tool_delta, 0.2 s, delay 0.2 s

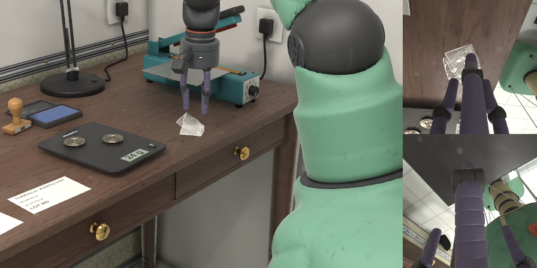R 506 404 1057, 0 100 0, 79 0 -61, 102. L 8 506 1387, 0 100 0, 100 0 1, 39. Camera 1328, 1 38 92, 100 -3 0

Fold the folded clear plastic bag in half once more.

R500500500500500500500 L519496508500500468477
